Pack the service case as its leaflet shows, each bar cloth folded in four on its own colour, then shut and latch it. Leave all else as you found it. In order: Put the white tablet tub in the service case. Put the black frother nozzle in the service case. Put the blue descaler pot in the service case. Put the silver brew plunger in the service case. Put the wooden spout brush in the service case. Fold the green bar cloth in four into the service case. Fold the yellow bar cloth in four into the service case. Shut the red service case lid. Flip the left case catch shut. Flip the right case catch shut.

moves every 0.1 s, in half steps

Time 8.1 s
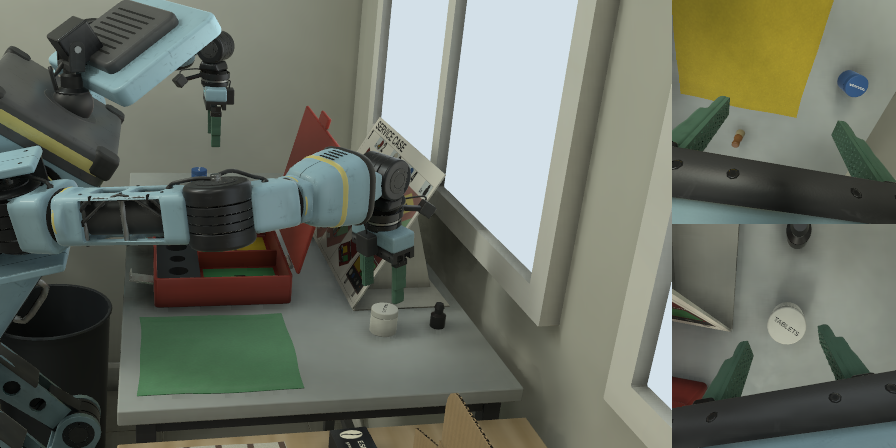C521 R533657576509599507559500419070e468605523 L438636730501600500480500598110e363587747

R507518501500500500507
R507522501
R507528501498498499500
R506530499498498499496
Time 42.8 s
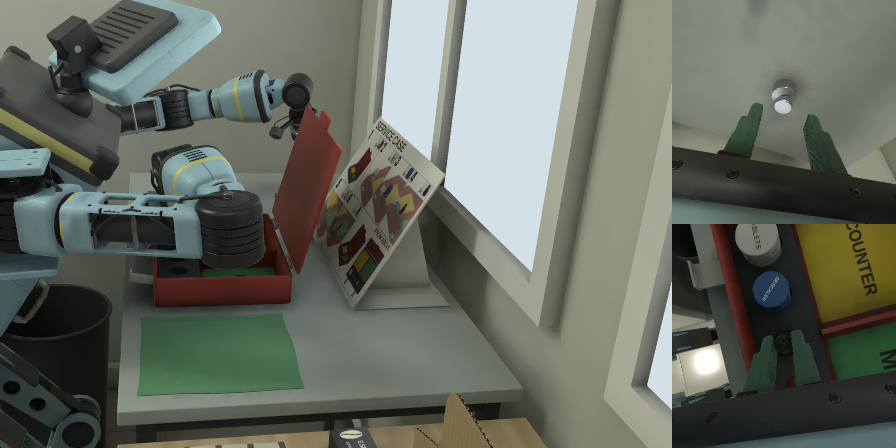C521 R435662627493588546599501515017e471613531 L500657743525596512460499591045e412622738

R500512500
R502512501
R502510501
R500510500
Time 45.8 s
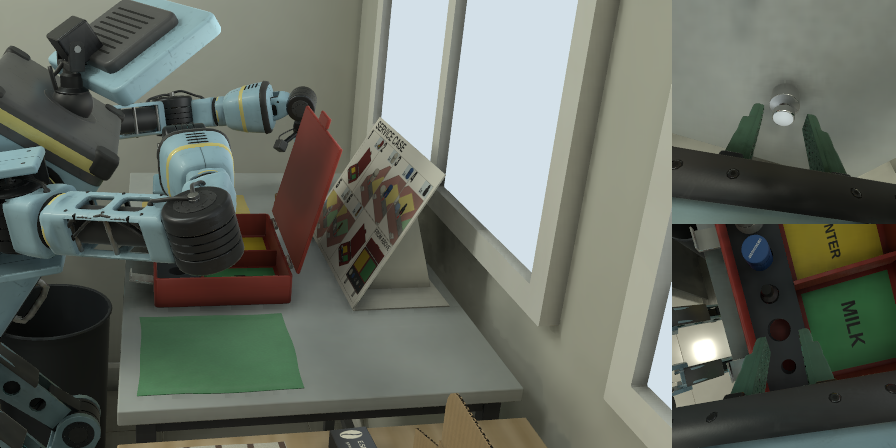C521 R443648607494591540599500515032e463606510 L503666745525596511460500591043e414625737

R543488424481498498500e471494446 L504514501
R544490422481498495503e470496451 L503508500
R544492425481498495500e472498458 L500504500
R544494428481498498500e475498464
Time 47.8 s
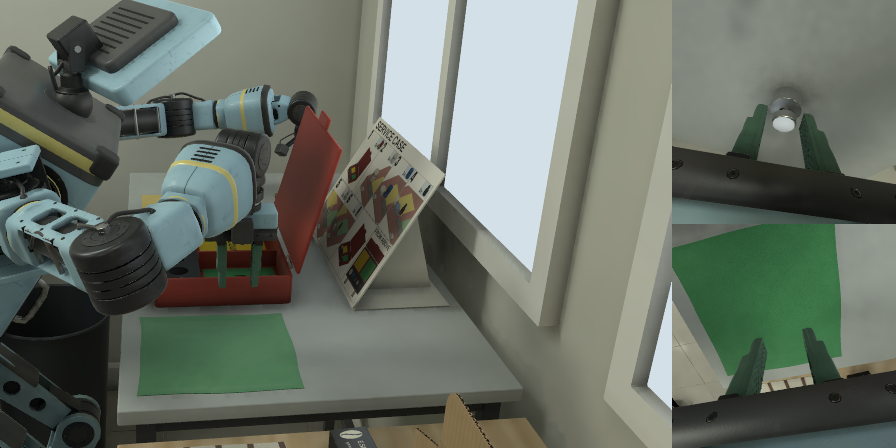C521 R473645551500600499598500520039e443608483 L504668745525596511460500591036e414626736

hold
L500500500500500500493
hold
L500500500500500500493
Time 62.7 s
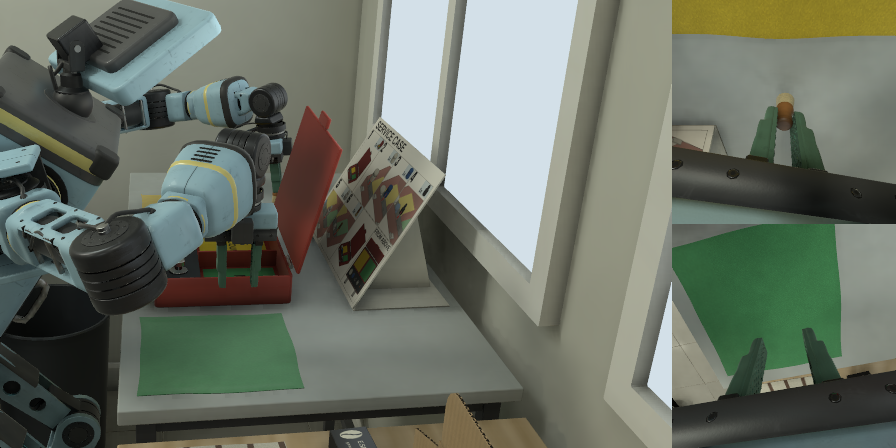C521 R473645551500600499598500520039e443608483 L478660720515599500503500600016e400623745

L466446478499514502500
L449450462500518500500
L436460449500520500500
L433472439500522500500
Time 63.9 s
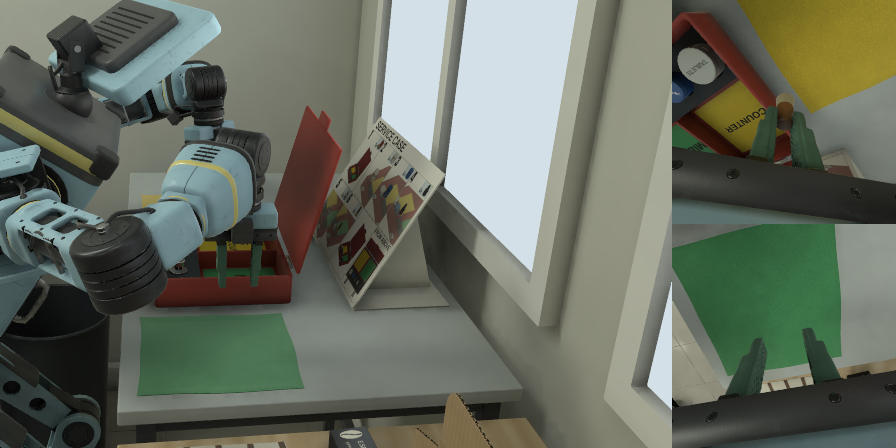C521 R473645551500600499598500520039e443608483 L446647680513599492557499582016e400618745

L479498414499530502500
L486498415500528500500e566488458
L487500413500526500500e567486454
L490500410499526502500
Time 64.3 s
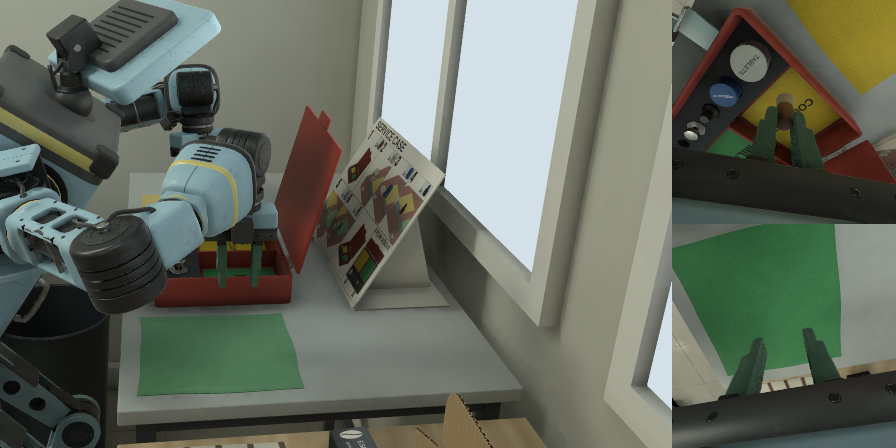C521 R473646551500600499598500520039e443608483 L442647659510599490575500567016e414616736

L494500408499528502500
L497498408498528499500
L498500409498526499500
L499502412500524500500
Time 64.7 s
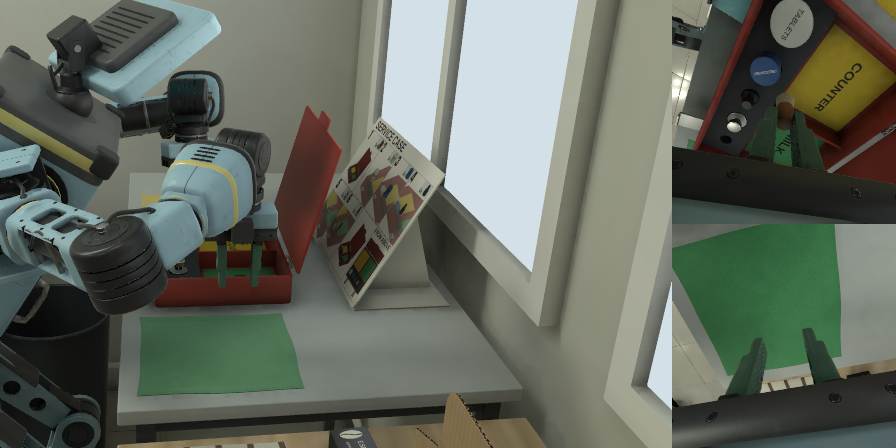C521 R473645551500600499598500520039e443608483 L441646639507599488587500550016e430615721

L499502412500522500500
L498502409498520499500
L498504409498520499500
L498506409500520500500e536490413
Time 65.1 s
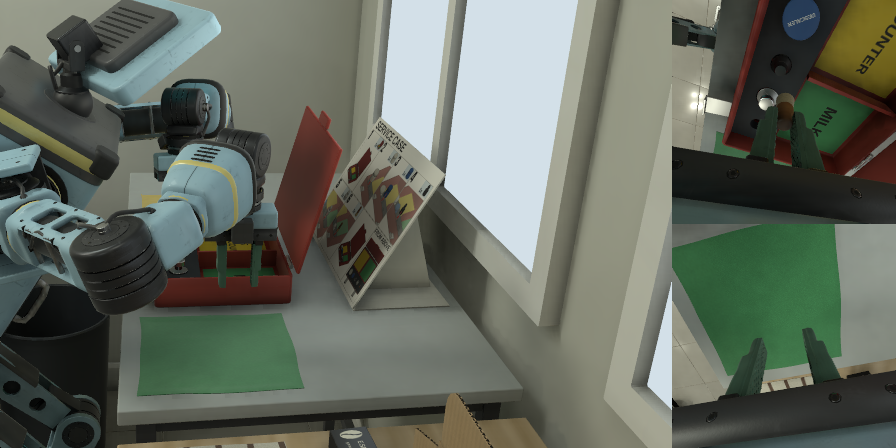C521 R473645551500600499598500520039e443608483 L441647620505599487593500536016e440614703

L501506412500518500500e529488416
L504508411498518499500
L506514415497514500500
L506522425499508502500
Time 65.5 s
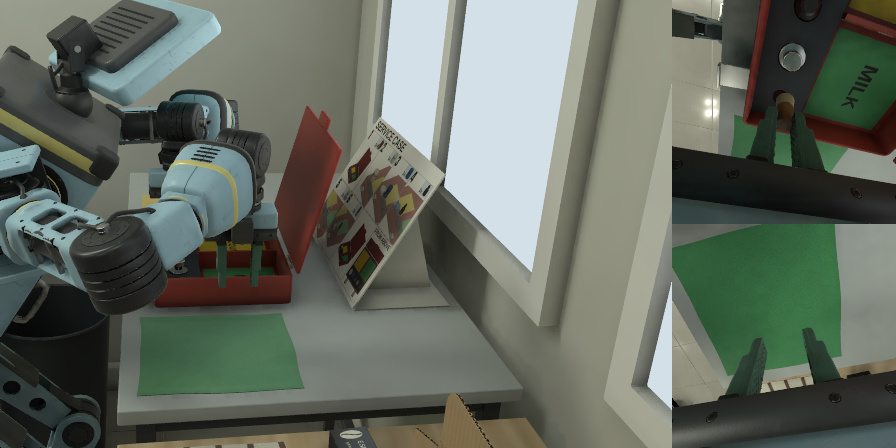C521 R473645551500600499598500520039e443608483 L441650601503599486597500525016e446613684

L505528453
L499528482498502499500
L498528499
L500526503
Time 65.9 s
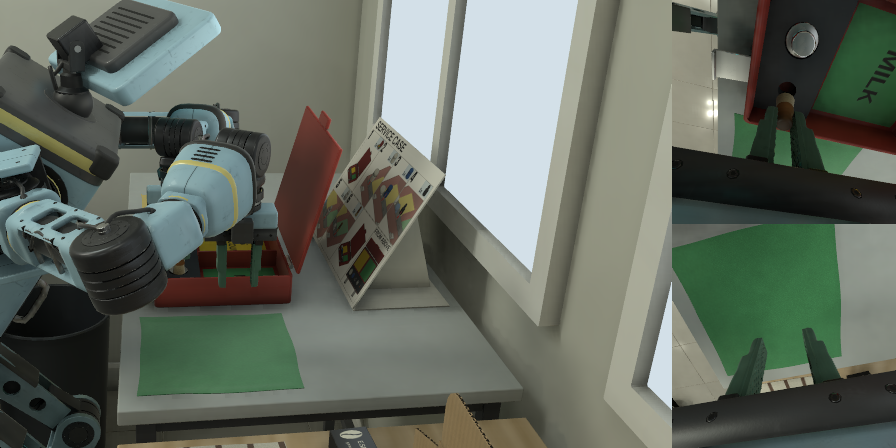C521 R473645552500600499598500520039e443608483 L442656597503599486597500523016e447616679

L500524500
L501518498
L500512500
L500508500
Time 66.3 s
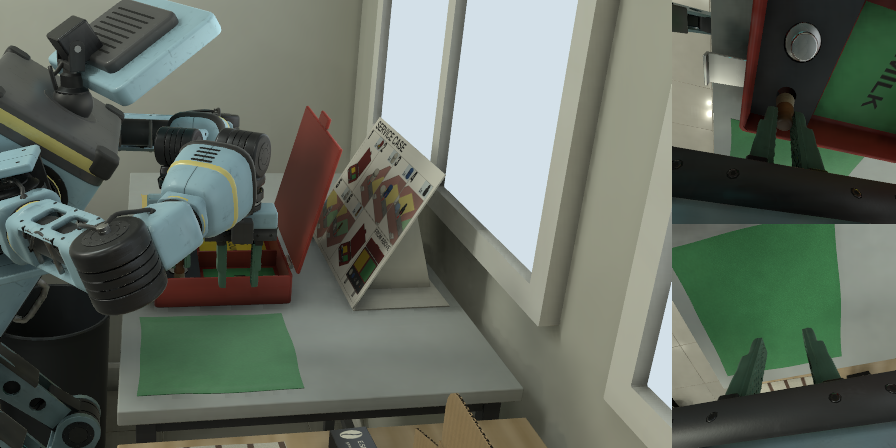C521 R473645551500600499598500520039e443608483 L442660596503599486597500523016e447619679

hold
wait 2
L499500502
L500502503
L500506503
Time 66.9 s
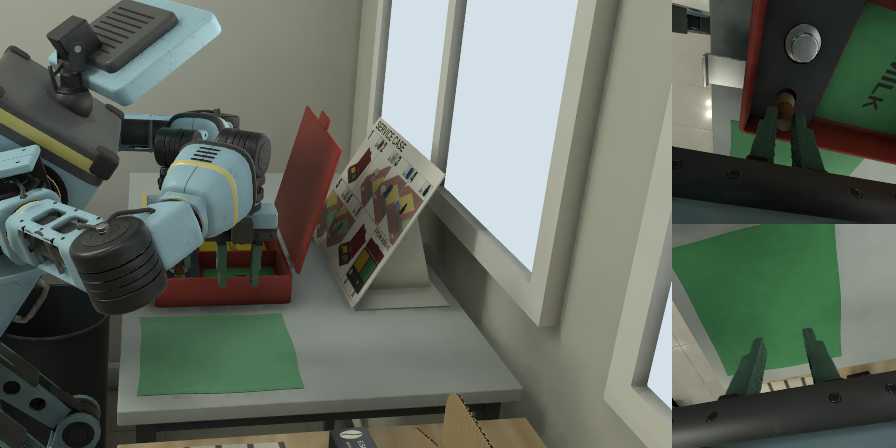C521 R473645551500600499598500520039e443608483 L442660597503599486597500524016e447619679

L500510503
L500512500
L500512500
L500512500
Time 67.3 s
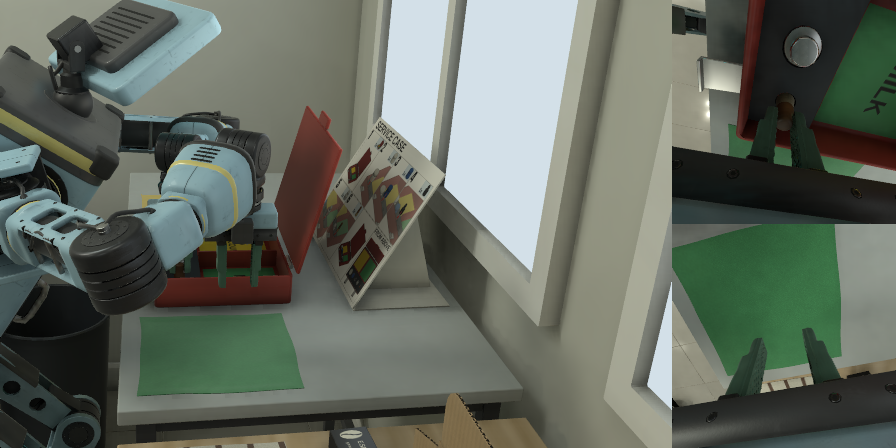C521 R473645551500600499598500520039e443608483 L442662597503599486597500523016e447621680

L500512500
L500510500
L500510500
L500512500
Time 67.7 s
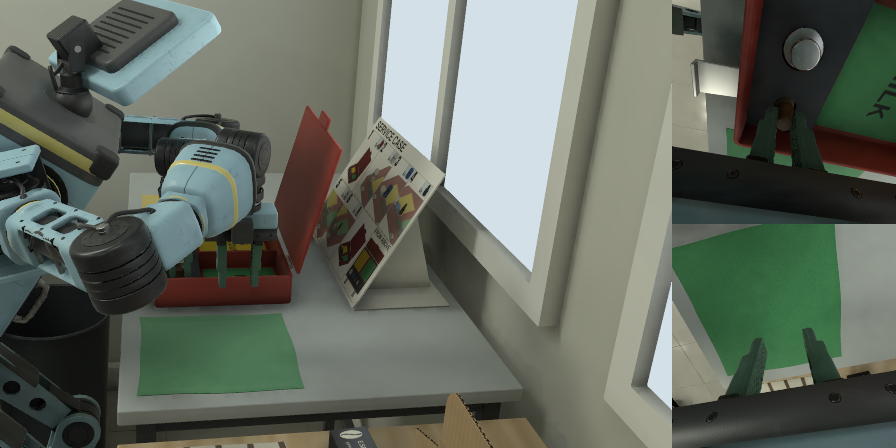C521 R473645551500600499598500520039e443608483 L442665597503599486597500523016e447622680

L500512500
L500508500
L499506502
hold
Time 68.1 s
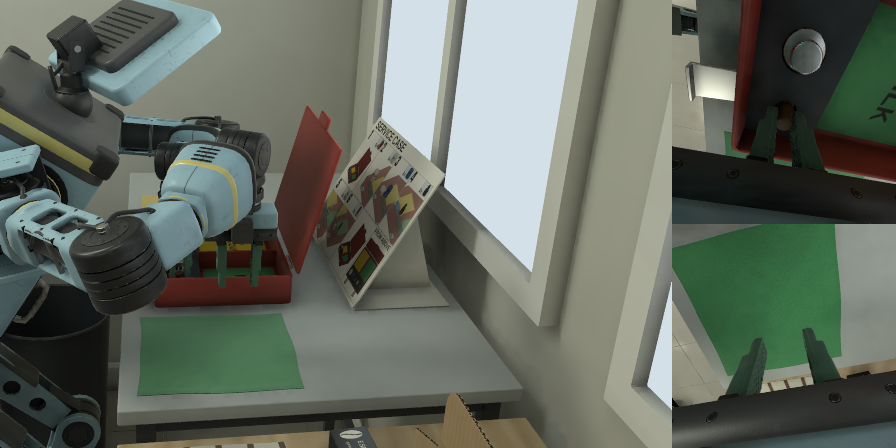C521 R473645551500600499598500520039e443608483 L442666597504599486597500524016e447623680

hold
L500500500
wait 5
L500500500500500500515
L500500500500500500511
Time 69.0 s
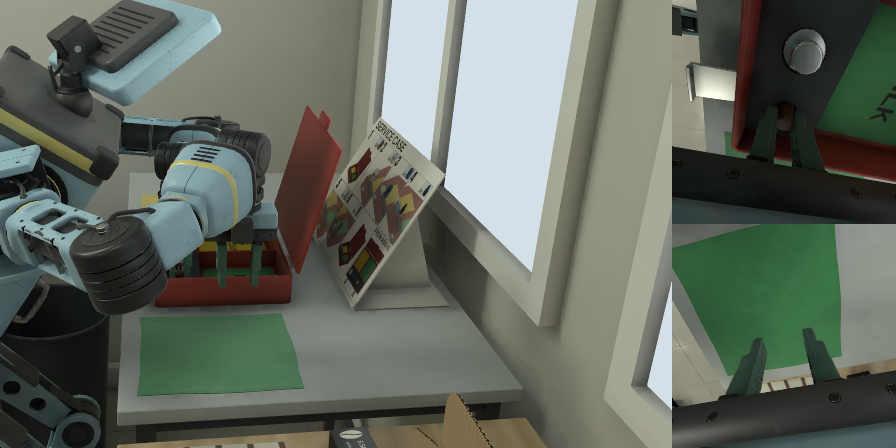C521 R473645551500600499598500520039e443608483 L442666597503599486597500524021e447623680

hold
hold
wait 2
L500488500
L500474503
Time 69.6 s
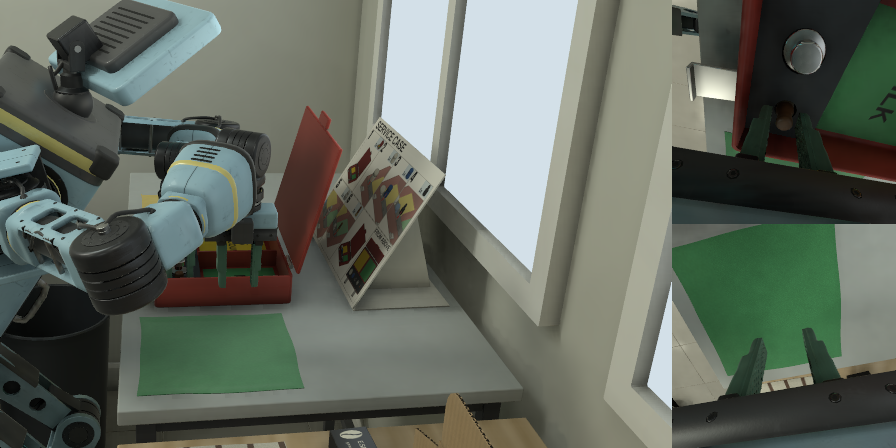C521 R473645551500600499598500520039e443608483 L442665597503599486597500523027e447623680

L501460506
L501452508500500500505
L506444518
L512444530502500501508
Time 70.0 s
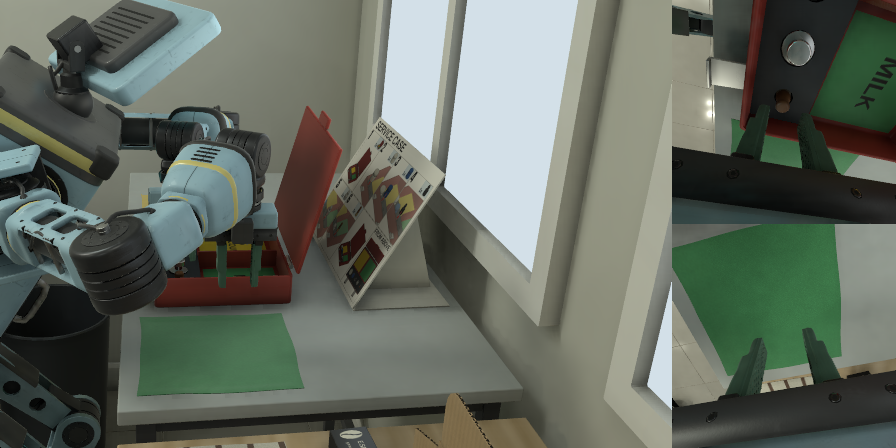C521 R473645551500600499598500520039e443608483 L442655599503599486597500523032e447617682

L518452542507500501500
L521462547513502503503
L521472547516504502500e492458519
L519480543515504504500e490448523
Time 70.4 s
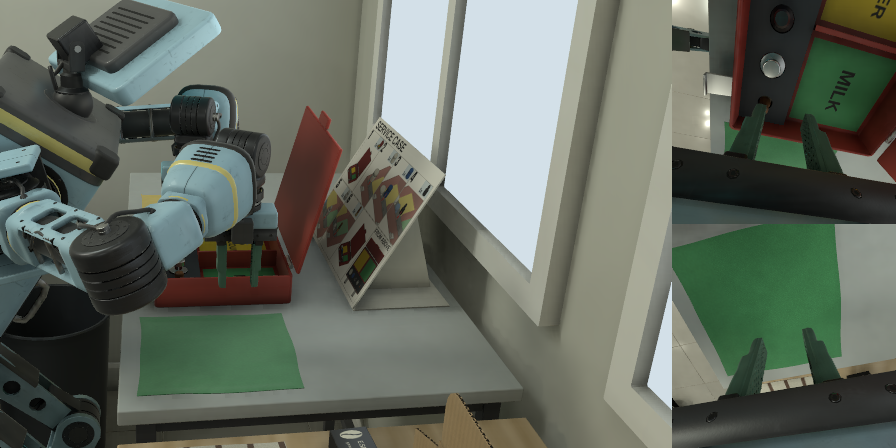C521 R473646551500600499598500520039e443608483 L446646609502600493598500522039e445610687

L515488535512502502500e489456517
L510496526507500501500e492472514
L506500515504500501500e495488509
L502500504502500501505
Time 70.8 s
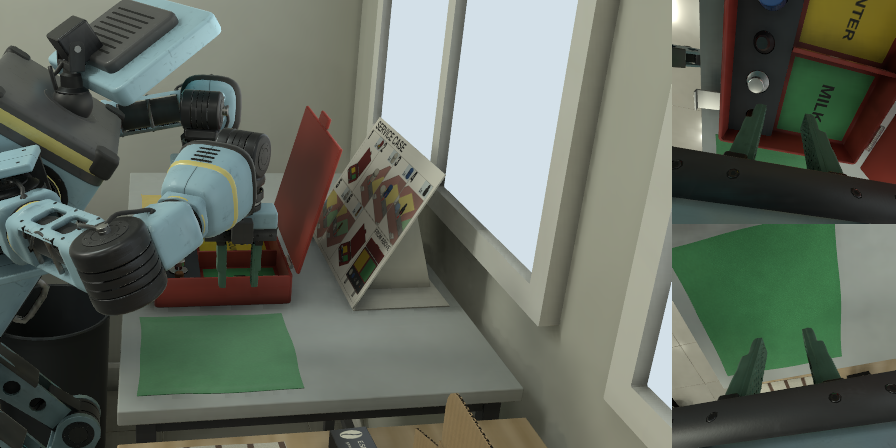C521 R473646551500600499598500520039e443609483 L449645615501600500598499521039e443604690

hold
hold
L500500500500500500497
hold
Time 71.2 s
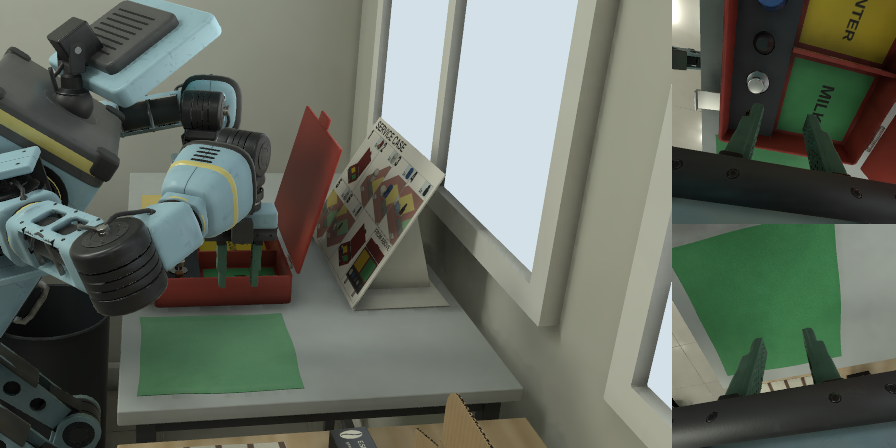C521 R473645551500600499598500520039e443609483 L449645615500600500598500521041e443604690

hold
hold
B499498500
B497494500
B494489500
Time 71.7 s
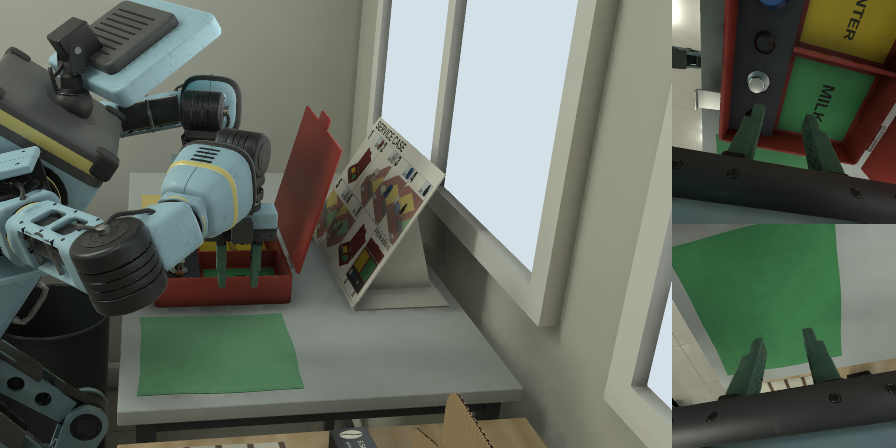C521 R472645551500600499598500520039e443609482 L449645614500600500598500521041e443604689

B491485500
B489481500
B487477500
B485474500
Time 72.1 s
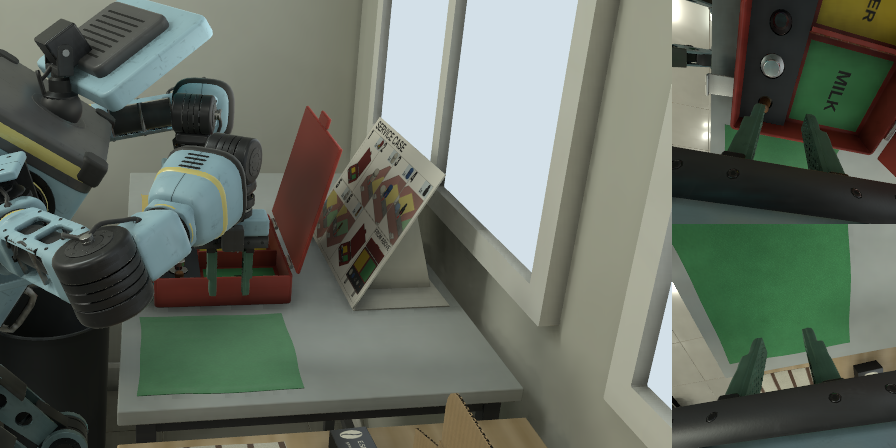C521 R470645542500600499598500520039e440609473 L446645605500600500598500521041e440604680

B484471500
B482468500
B481466500
B480465499
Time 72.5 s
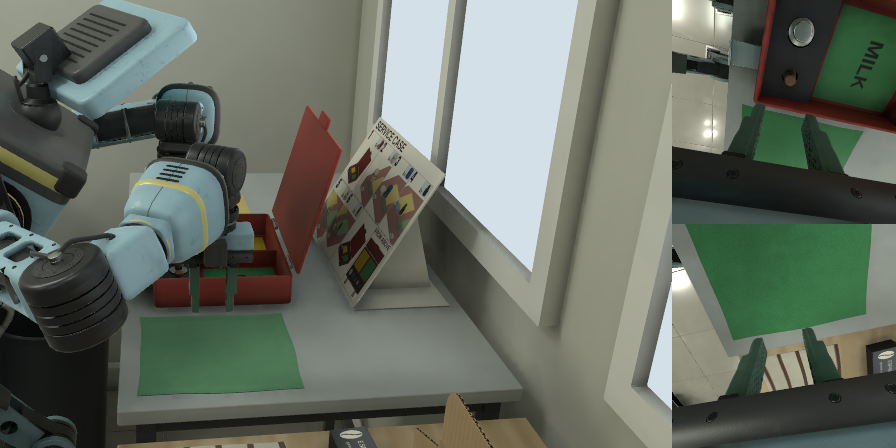C521 R465645529500600499598500520039e435609458 L442645592500600500598500521041e435604665

B479464499
B479463500
B479462500
B479462500
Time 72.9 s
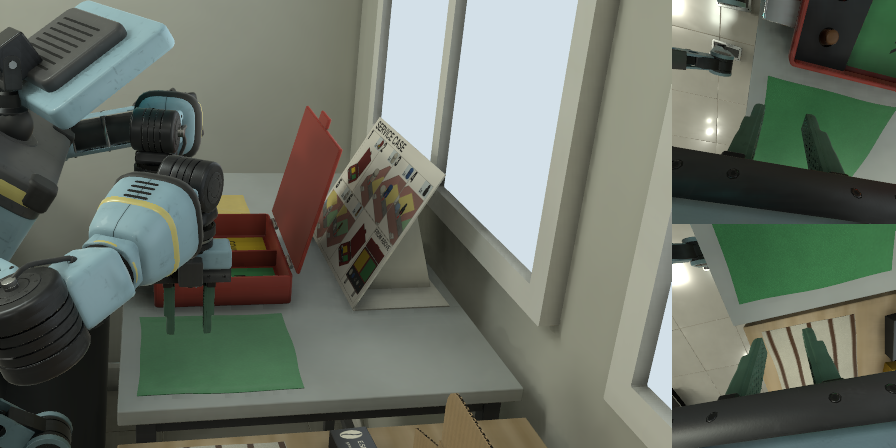C521 R459645509500600499598500520039e429609441 L435645572500600500598500521041e430604647

B479463500
B480465500
B481467500
B482469500
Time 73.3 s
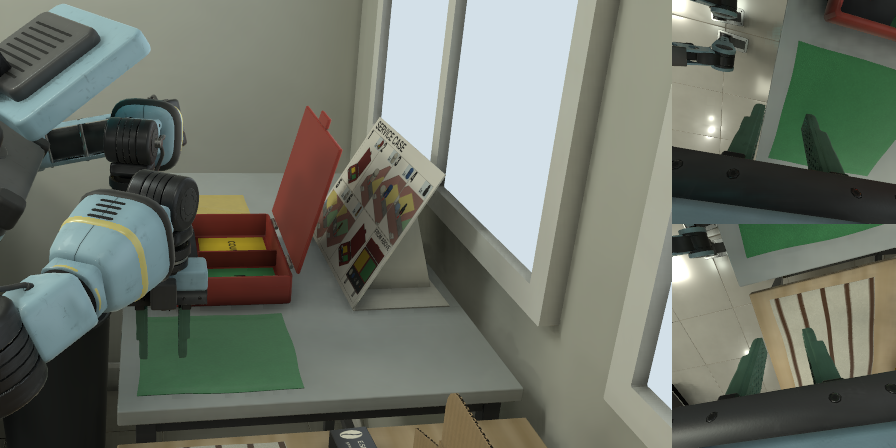C521 R453645492500600499598500520039e423609423 L430645555500600500598500521041e424604630

B484471500
B486474500
B487478500
B489482500
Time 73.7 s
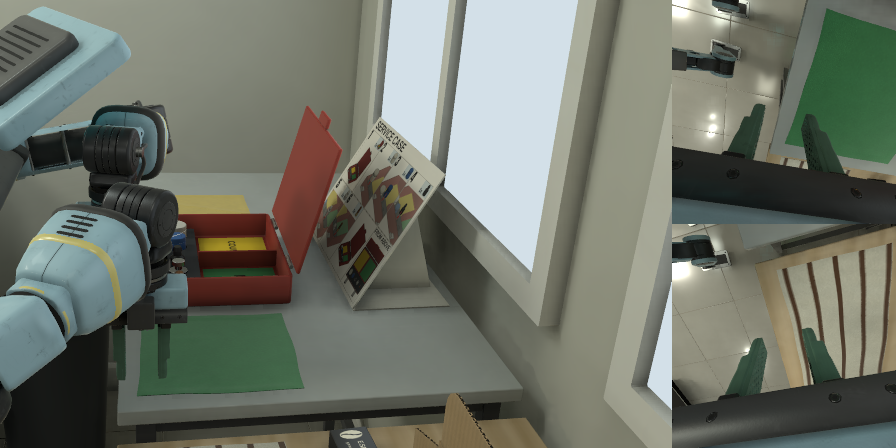C521 R449646479500600499598500520039e419609411 L426645542500600500598500521041e420604618

B492486499
B495490499
B497494500
hold
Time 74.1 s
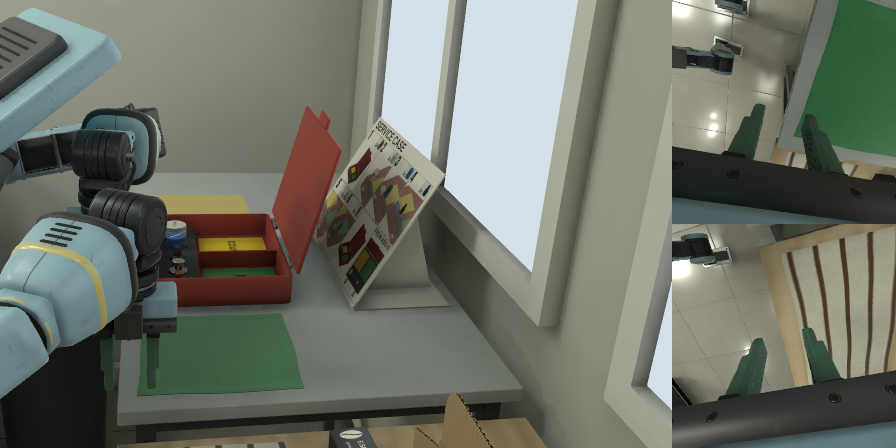C521 R448646474500600499598500520039e418609406 L424645537500600500598500521041e419604612

hold
hold
hold
hold
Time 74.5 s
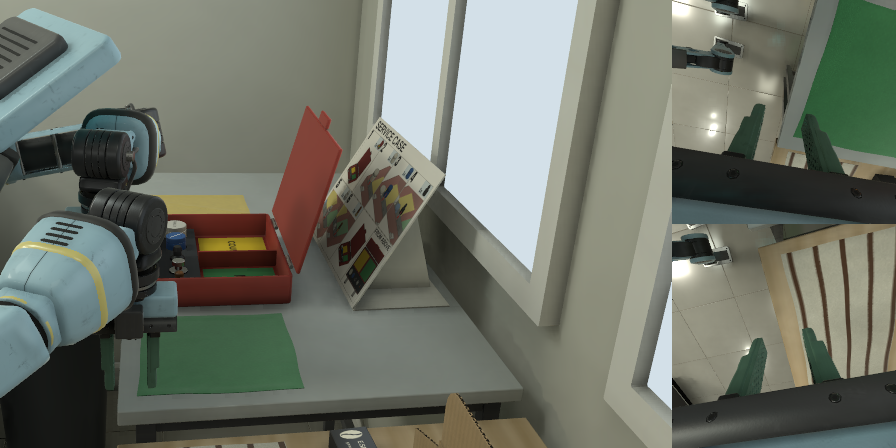C521 R448645474500600499598500520039e418609406 L424645537500600500598500521041e419604613

hold
hold
R504500514 L507500511
R512502527500500500504 L517502521
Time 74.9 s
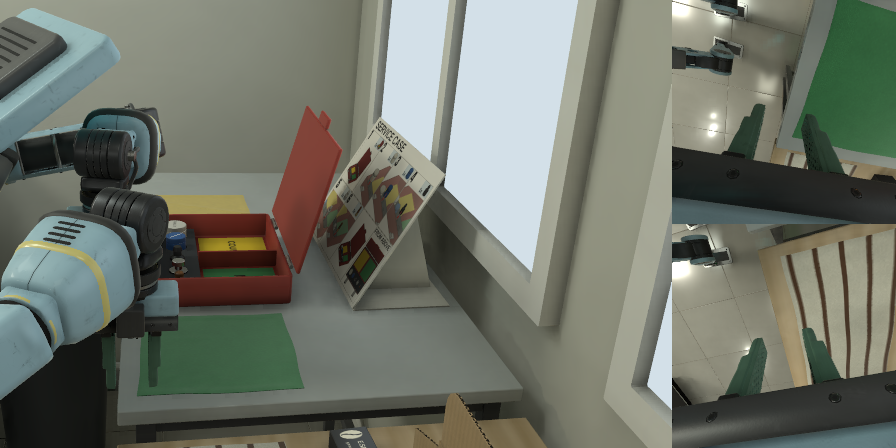C521 R448645476500600499598500520039e418609406 L425645538500600500598500521041e419604613

R518502545 L527504534
R521502557 L535504540500500500504
R523504564 L540506547
R525508565 L543508549
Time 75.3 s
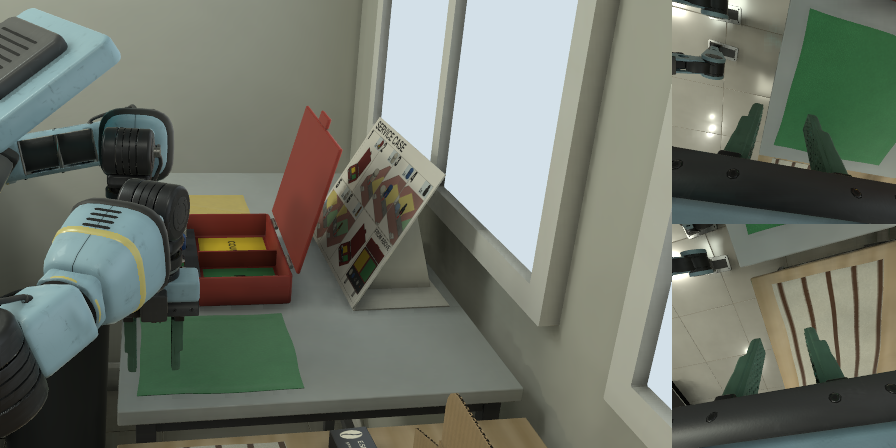C521 R453646488500600499598500520043e427607416 L433646548500600500598500521045e417606620

R526510564 L544510550500502500500
R524510563e536494554 L543512549
R524510560e530488552 L541514548
R525510558501502498500e529494554 L541514545
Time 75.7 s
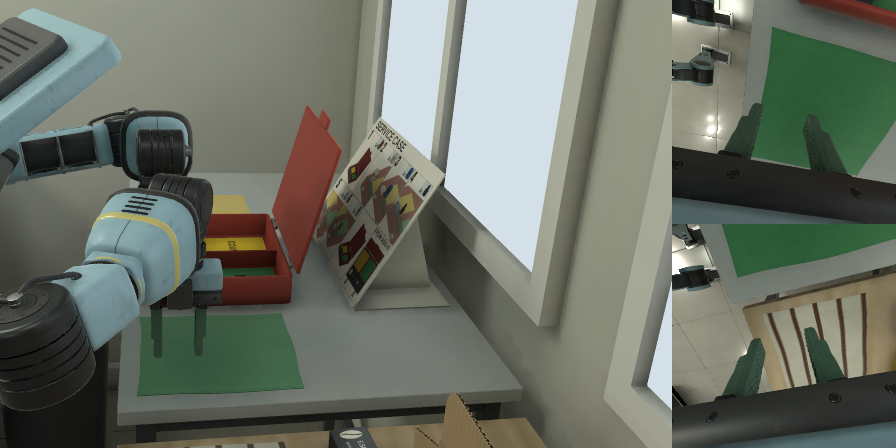C521 R459648502500600499598500519043e436606428 L442649558500600499598500520045e414609627

R525512555 L538516543
R522518553 L537518540
R523524551 L539524538
R523530551 L539528538
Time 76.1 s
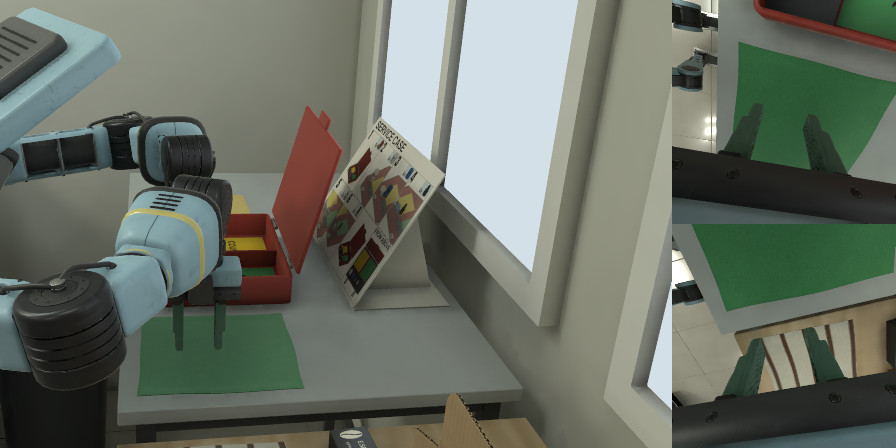C521 R464653513500600499598500519043e441607439 L450653567500600500598500520045e413612632

R524538550 L537538537e492514517
R524546547 L535548533
R522554540 L532554528
R517556534 L524556521
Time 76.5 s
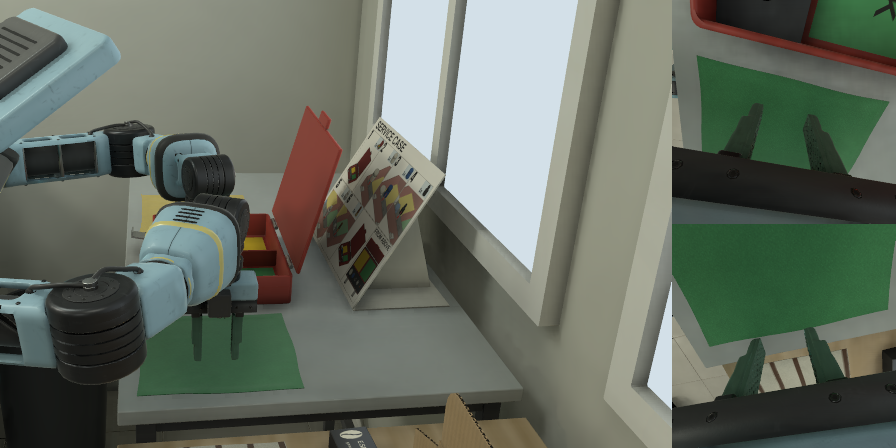C521 R469663523500600499598500519043e445611449 L458664574500600500598500520045e412617634

R511552521 L517552511
R504546511 L512544504
R501536506 L507532501
R500526503 L503520500
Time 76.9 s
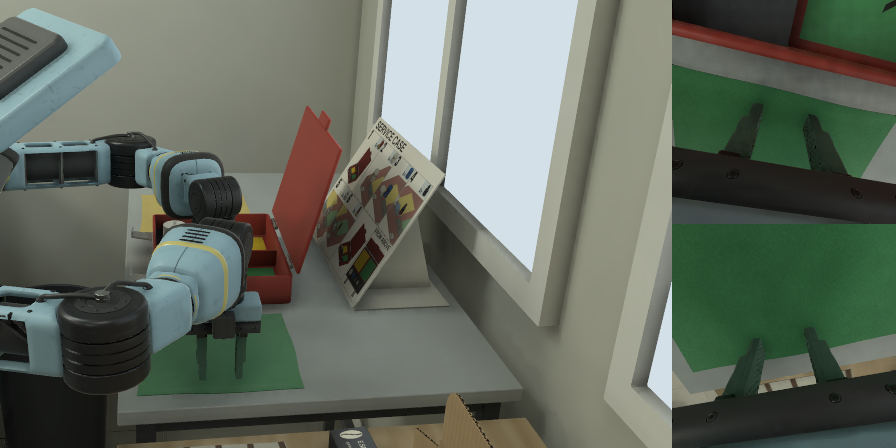C521 R470673525500600500598500519043e446617452 L460673575500600500598500520045e411622634

L500510500
R500504500
hold
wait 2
R500502500 L500502500
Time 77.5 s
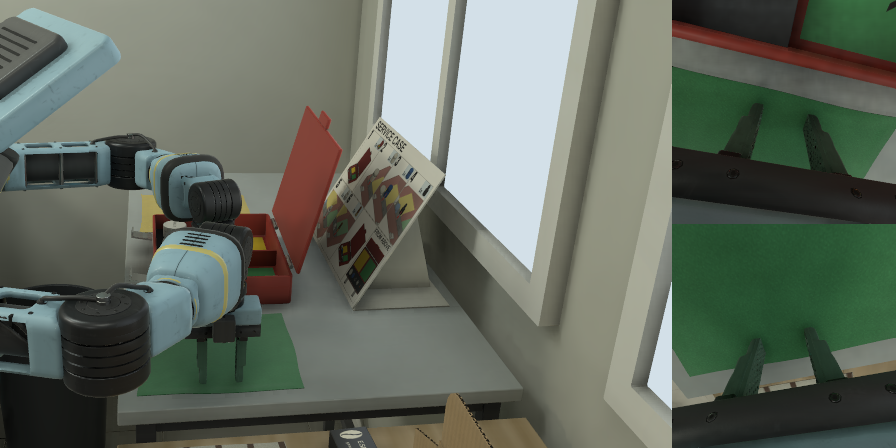C521 R470674526500600500598500519043e446618452 L460673575500600500598500520045e411623634

R500506500 L500504500
R500508500 L500506500
R500506500 L500508500
R500506500 L500508500
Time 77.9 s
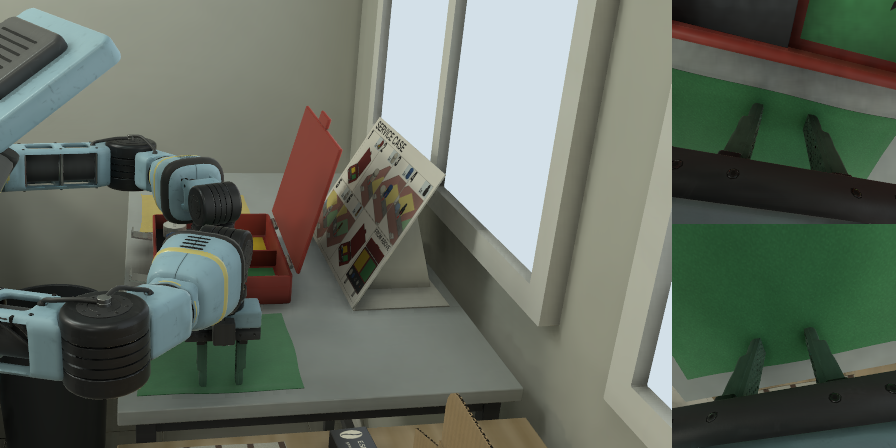C521 R470675526500600500598500519043e446618452 L460675575500600500598500520045e411624634

R500506500 L500506500
R500508500 L500508500
hold
hold
R500508500500500500495 L500508500500500500493
